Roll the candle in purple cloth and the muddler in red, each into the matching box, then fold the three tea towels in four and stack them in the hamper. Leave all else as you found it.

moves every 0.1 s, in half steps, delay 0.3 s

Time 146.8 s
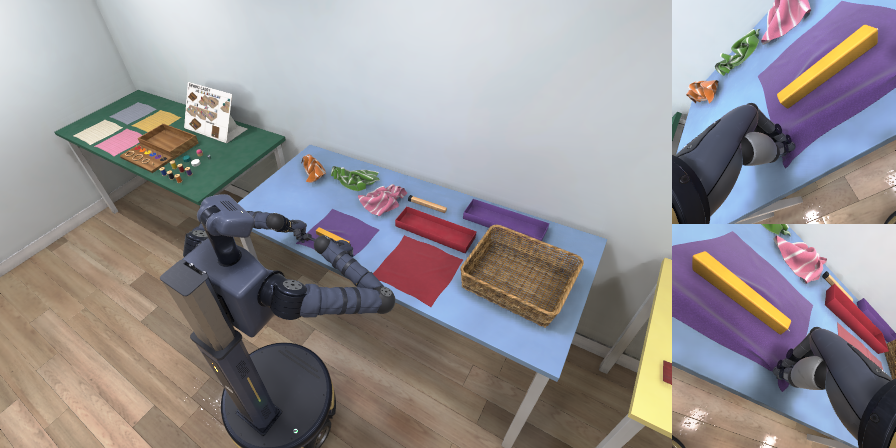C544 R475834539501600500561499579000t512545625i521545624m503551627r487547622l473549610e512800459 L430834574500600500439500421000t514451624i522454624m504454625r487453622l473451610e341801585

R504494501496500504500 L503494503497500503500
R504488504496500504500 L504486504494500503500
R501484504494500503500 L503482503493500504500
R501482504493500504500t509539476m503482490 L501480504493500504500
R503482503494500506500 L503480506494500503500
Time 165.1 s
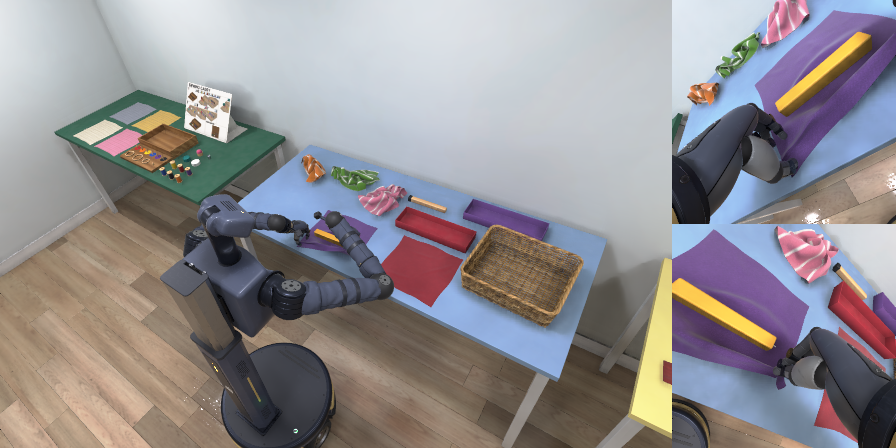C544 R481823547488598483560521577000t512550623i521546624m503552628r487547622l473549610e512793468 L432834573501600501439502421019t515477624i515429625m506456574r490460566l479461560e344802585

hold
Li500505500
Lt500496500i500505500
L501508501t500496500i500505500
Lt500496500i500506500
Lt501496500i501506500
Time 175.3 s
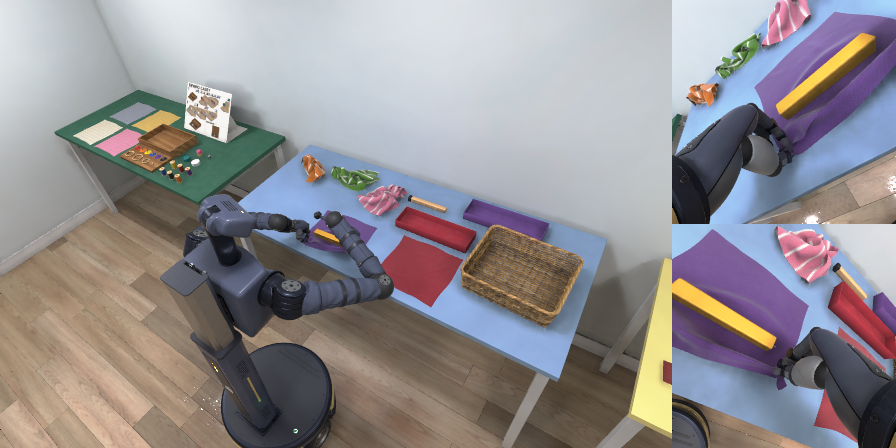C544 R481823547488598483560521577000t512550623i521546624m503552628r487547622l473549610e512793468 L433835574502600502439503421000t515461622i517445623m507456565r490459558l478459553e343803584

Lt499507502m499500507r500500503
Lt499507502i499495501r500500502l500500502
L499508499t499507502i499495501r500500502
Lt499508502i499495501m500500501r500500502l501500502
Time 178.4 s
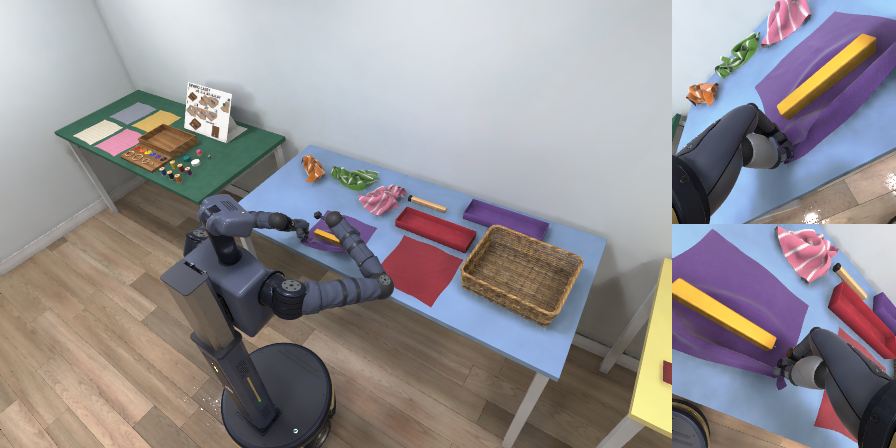C544 R481823547487598483560521577000t512550623i521546624m503552628r487547622l473549610e512793468 L433834574501600500439501421000t515460625i516447626m506456564r490459558l479460553e344802585

L503486503493500504500r499499499l500499499
L503484506494500506500
L503486508494500506500r500499499
L504488510493500504500
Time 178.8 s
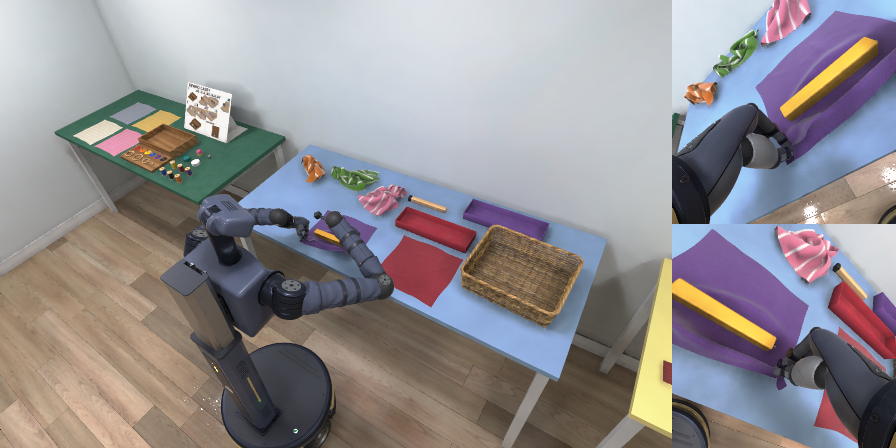C544 R481823547487598483560521577000t512550623i521546624m503552628r487547622l473549610e512793468 L433831575498600497439496421000t515460625i516447626m506455563r490458557l478459551e346801586

L506488511494500503500
L504488510496500504500
L504492510496500504500
L504494507
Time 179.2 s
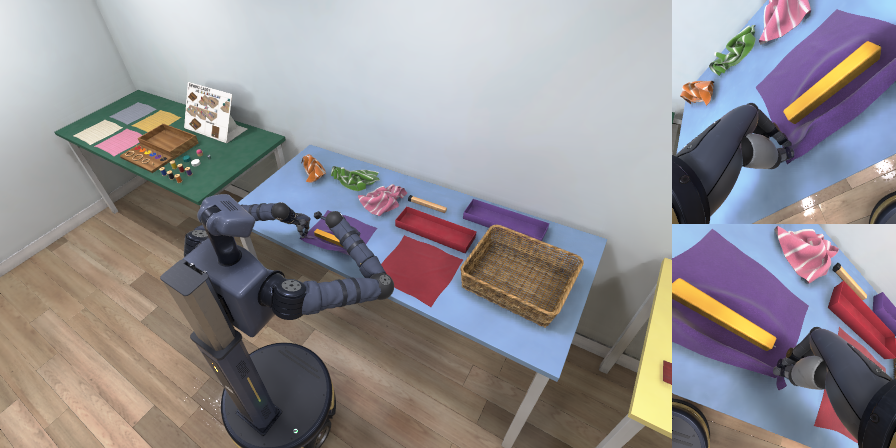C544 R481823547487598483560521577000t512550623i521546624m503552628r487547622l473549610e512793468 L434828576494600492439490421000t515460625i516447626m506455563r490457556l478458551e348799586

L503496503499500501500
hold
L500500500
hold
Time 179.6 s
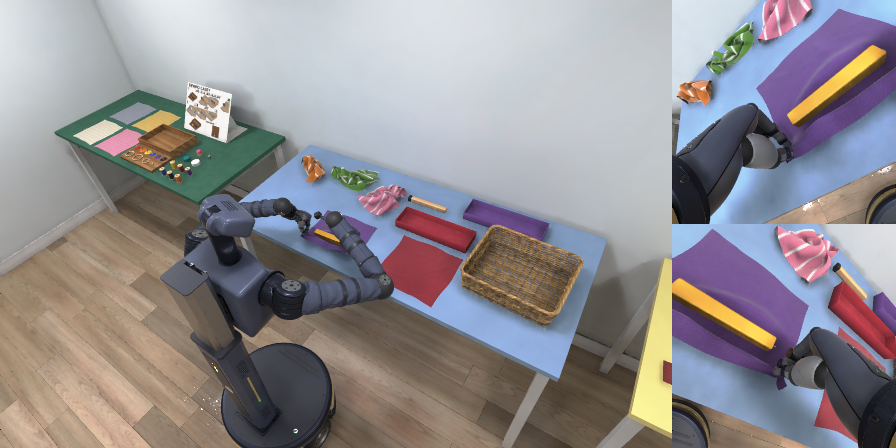C544 R481823547487598483560521577000t512550623i521546624m503552628r487547622l473549610e512793468 L435826578492599489439486422000t515460625i516447626m506455563r490457556l478458551e349797587

hold
hold
hold
hold
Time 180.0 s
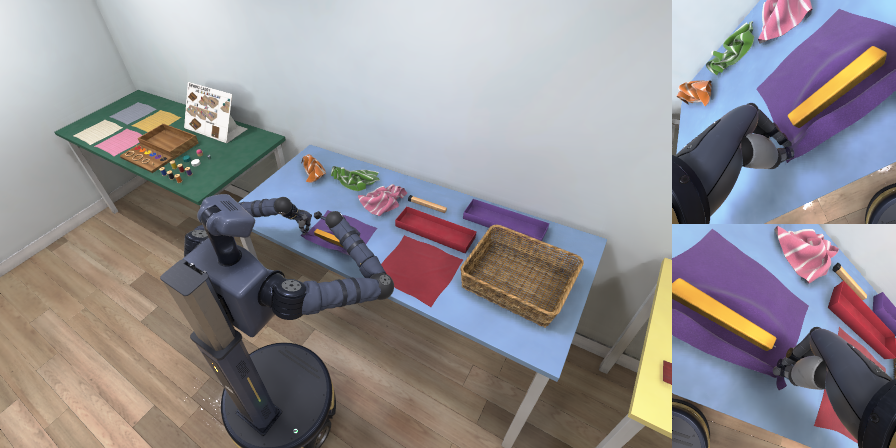C544 R481823547487598483560521577000t512550623i521546624m503552628r487547622l473549610e512793468 L435826578491599489440486422000t515460625i516447626m506455563r490457556l478458551e350797587

hold
hold
hold
hold
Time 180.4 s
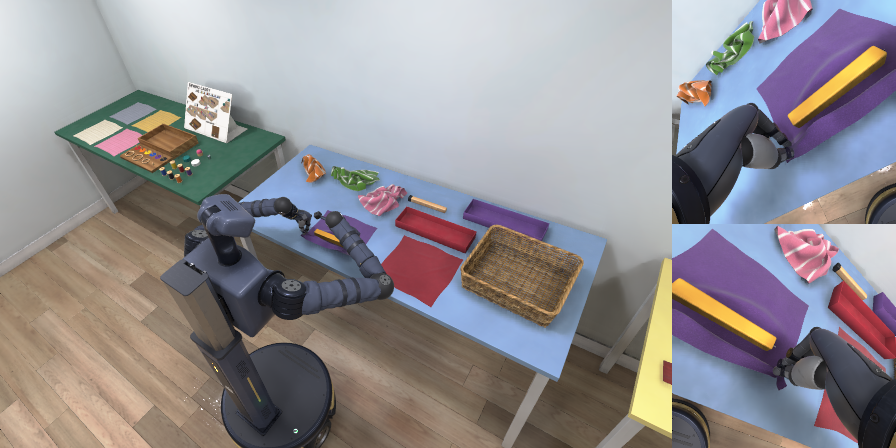C544 R481823547487598483560521577000t512550623i521546624m503552628r487547622l473549610e512793468 L435826578491599489440486422000t515460625i516447626m506455563r490457556l478458551e350797587

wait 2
R503496503 L503496506497500500500
R506492508 L504492510
R509490511 L507490513497500503500
R510492513 L509490514497500503500
R512492514 L510490515496500501500
R510492515 L510490518496500501500
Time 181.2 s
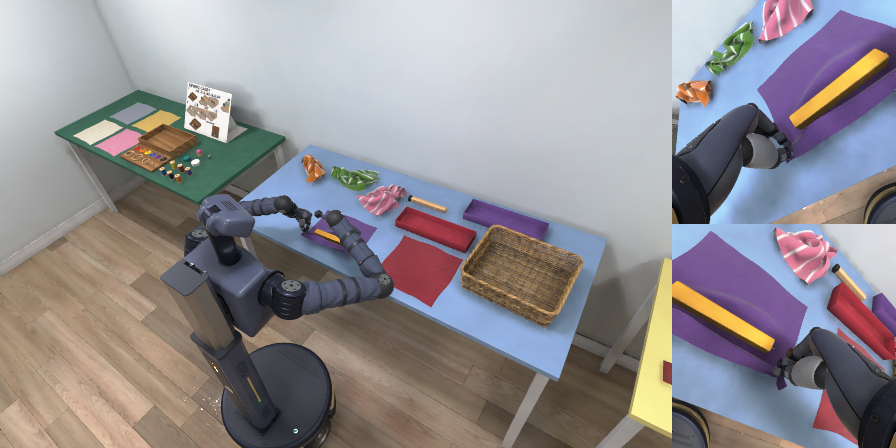C544 R482822548487598483560521577000t512550623i521546624m503552628r487547622l473549610e512793469 L436825579491599488440485422000t515460625i516447626m506455563r490457556l478458551e350797587

R512494517 L510492518496500504500
R513496518 L512496517496500504500
R516500518499500501500 L513500518497500503500
R516504518 L513502521497500503500
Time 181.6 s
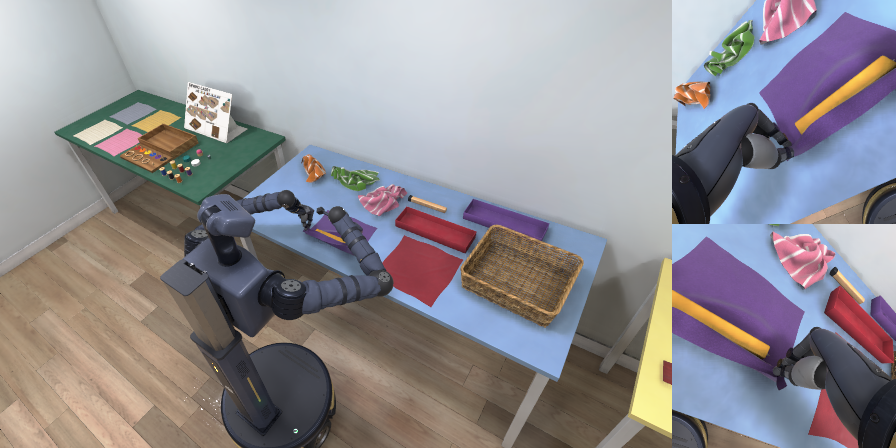C544 R484820551487598483560521577000t512550623i521546624m503552628r487547622l473549610e511792471 L438823583489598485440481422000t515460625i516447626m506455563r490457556l478458551e352795588

R516506521499500501500 L512504520
R516508521497500503500 L513506518497500500500
R516510521 L513508518496500501500
R515510520497502503500 L512508517
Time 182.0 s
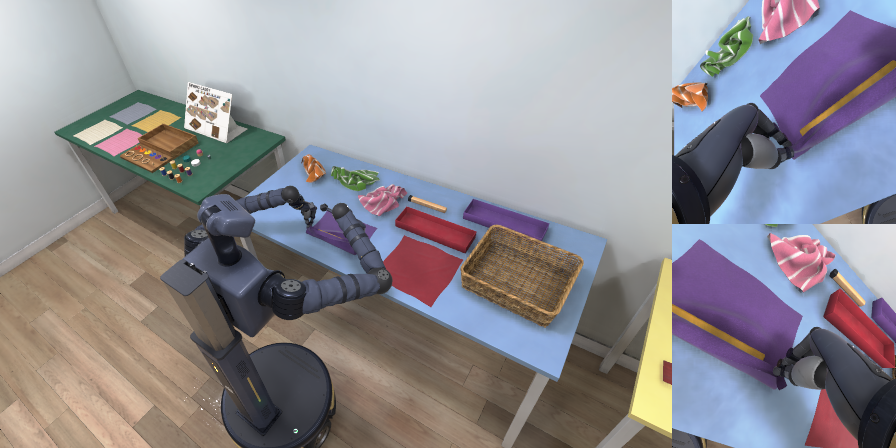C544 R487821555487598482559522577000t512550623i521546624m503552628r487547622l473549610e511791473 L441823587486597482440477423000t515460625i516447626m506455563r490457556l478458551e356794588

R513512518 L512508514499500501500
R510512515 L510510513
R509514511 L509512511
R507516510 L507512510
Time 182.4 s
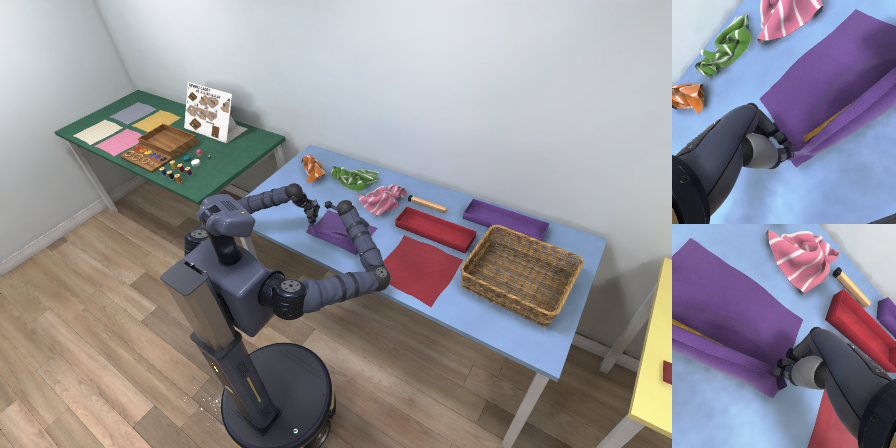C544 R491823559484597480559526576000t512550623i521546624m503552628r487547622l473549610e509791476 L443824591485597480441475424000t515460625i516447626m506455563r490457556l478458551e358794588

R507516510 L506512508
R506516508 L504514507
R504516507 L504512507
R503514506 L503510506
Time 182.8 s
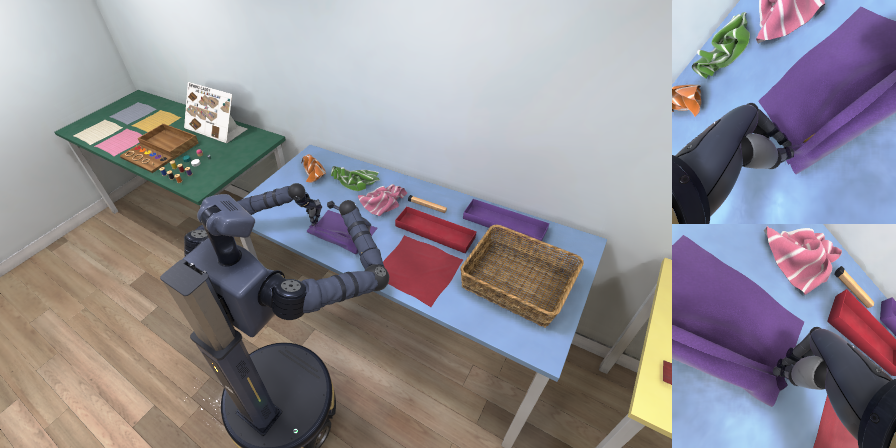C544 R493826562484597480559525576000t512550623i521546624m503552628r487547622l473549610e508792477 L445827593485597480441475424000t515460625i516447626m506455563r490457556l478458551e360795587

hold
hold
L500500500
hold
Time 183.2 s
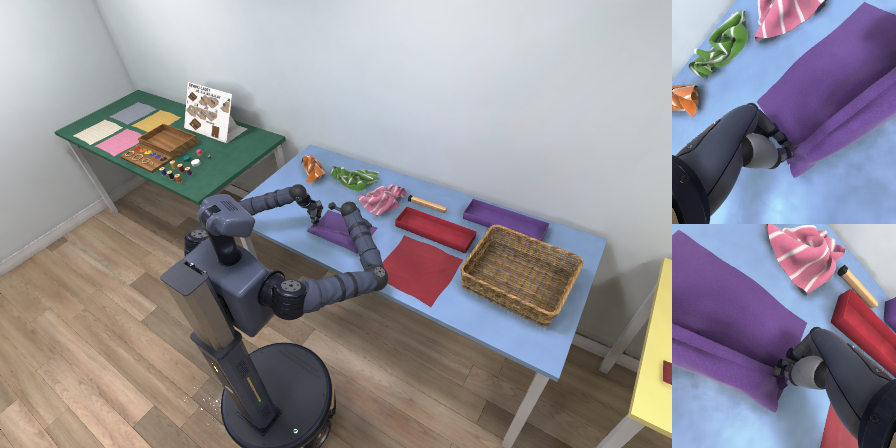C544 R493829563484597480559525576000t512550623i521546624m503552628r487547622l473549610e508793478 L446829594485597480441474424000t515460625i516447626m506455563r490457556l478458551e360795587

L501500501499500501500
R501502501497500500500 L503502503
R503504503 L504504504
R503506503500498500500 L506506506
R503508503 L506506508
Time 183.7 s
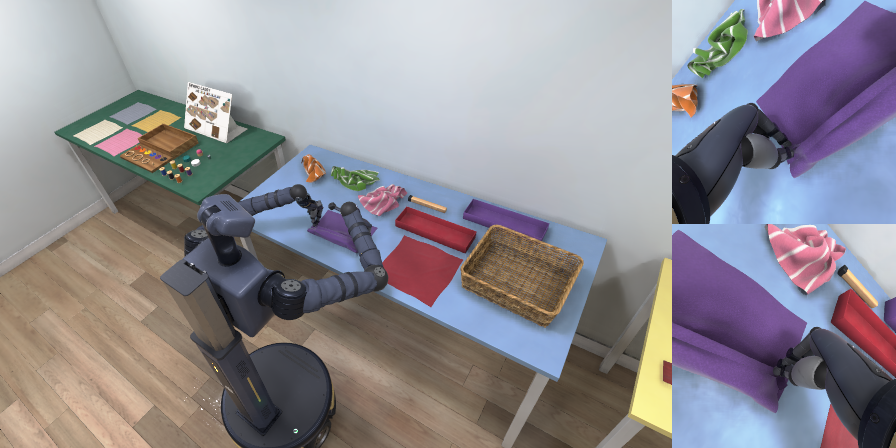C544 R493829563484597480559525576000t512550623i521546624m503552628r487547622l473549610e508793478 L446829594484597479441474424000t515460625i516447626m506455563r490457556l478458551e360796587

R504508504500500500500 L507506510
R504508504 L507508510
R503508506 L507508510e504494501
R504508504 L506508508
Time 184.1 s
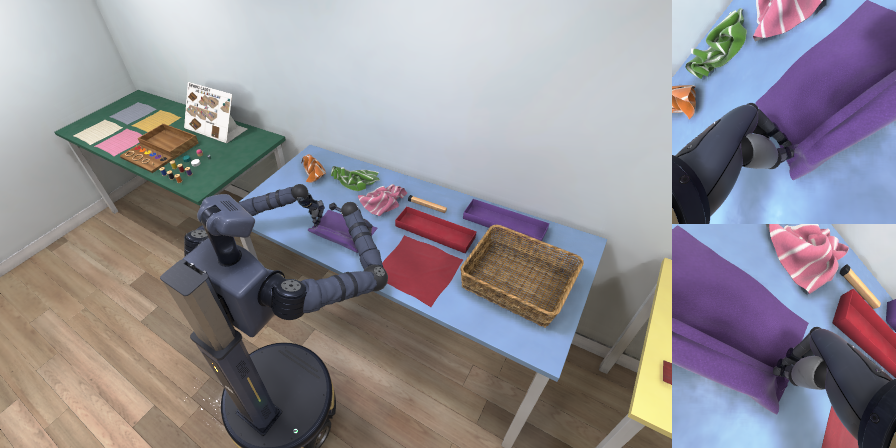C544 R494831564484597479559526577000t512550623i521546624m503552628r487547622l473549610e507794478 L447831596484596479441474424000t515460625i516447626m506455563r490457556l478458551e361796586

R503506503 L506506508
R503504503 L504506504
L503504503
R500502500
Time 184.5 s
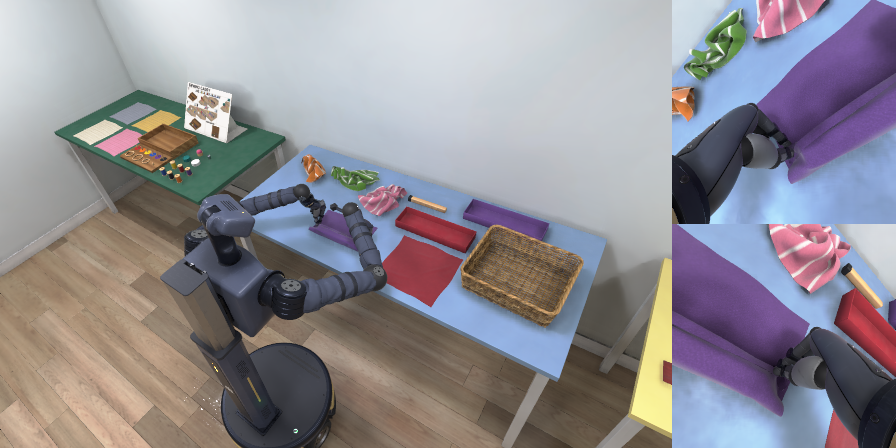C544 R495832565484597479559526576000t512550623i521546624m503552628r487547622l473549610e507794479 L449832598484596479441474424000t515460625i516447626m506455563r490457556l478458551e363795586

hold
R500500500
hold
hold
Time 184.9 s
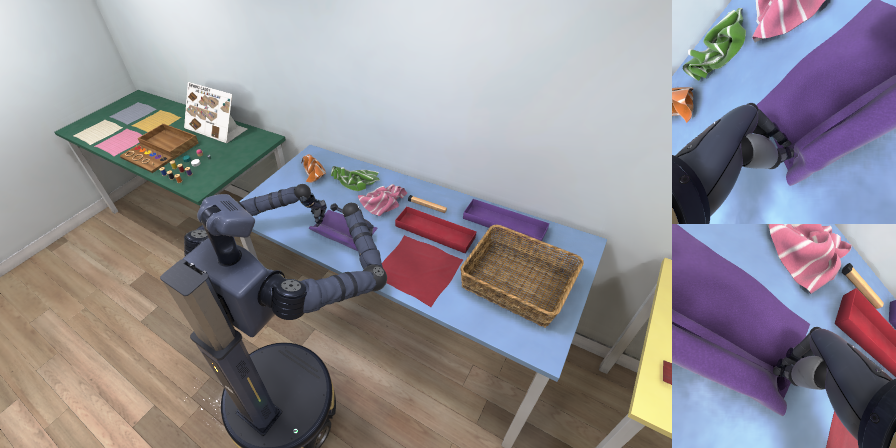C544 R495833565484597479559526576000t512550623i521546624m503552628r487547622l473549610e507794479 L450833598484596479441474424000t515460625i516447626m506455563r490457556l478458551e363795586

hold
R500498500
hold
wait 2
Rt508534480i497482490m502485491r500502500l499502500 Lt501488496i502511496m500500501r500500501l500500501
